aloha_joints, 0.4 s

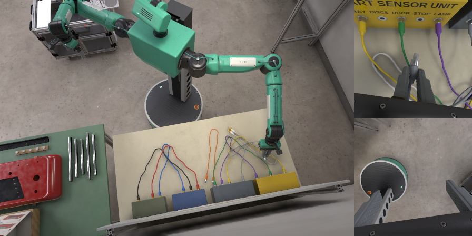R joints 47 89 -15 129 -69 114 -137, 347 -433 375, 0 0 -100, 0 -100 0, 110. L joints 88 125 -105 94 90 -48 1, 227 836 126, 36 22 -91, 54 -84 1, 13. Torso joints 677. Base. Camera 729 568 1546, -28 -21 -94, -53 84 -3
[1.529, 2.178, -1.824, 1.639, 1.572, -0.843, 0.026, 0.12, 0.814, 1.559, -0.263, 2.244, -1.210, 1.997, -2.384, 1.00, 0.677, 0.000, 0.000, 0.000]

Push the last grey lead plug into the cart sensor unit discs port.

[1.599, 2.050, -1.936, 1.379, 1.590, -0.791, 0.075, 0.00, 0.810, 1.564, -0.265, 2.245, -1.211, 1.991, -2.386, 1.00, 0.678, 0.000, 0.000, 0.000]
